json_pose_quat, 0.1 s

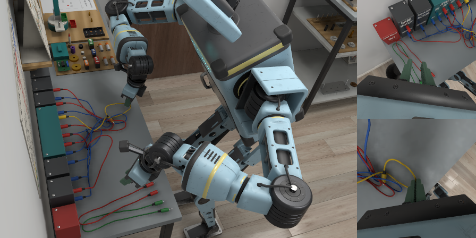R 365 -144 35, 16 -13 -98, -62 -78 0, 2. L 482 284 175, 37 -32 -87, -67 -75 -1, 23. Base. Camera 668 898 1110, -32 -62 -72, -94 33 13
{"right": {"position": [0.365, -0.144, 0.035], "rotation": [0.034, 0.939, -0.328, 0.097], "gripper": 0.002}, "left": {"position": [0.482, 0.284, 0.175], "rotation": [0.084, 0.903, -0.346, 0.239], "gripper": 0.023}, "base": [0.000, 0.000, 0.000]}

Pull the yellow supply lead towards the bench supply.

{"right": {"position": [0.363, -0.142, 0.031], "rotation": [0.033, 0.939, -0.328, 0.096], "gripper": 0.000}}
